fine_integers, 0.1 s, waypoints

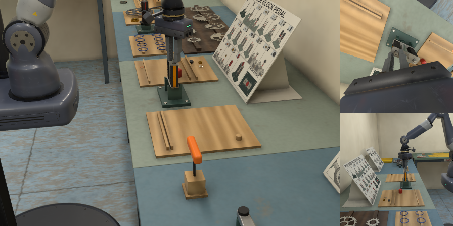R 482 -14 1004, 0 0 -100, -67 75 0, 17. Base. Camera 295 -1205 1456, 13 87 -47, 99 -15 -2
48197,-1431,100373,-11172,29322,-40,1741,0,0,0

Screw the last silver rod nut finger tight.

48181,-1442,100419,-17291,26188,-26,1741,20,-19,-9
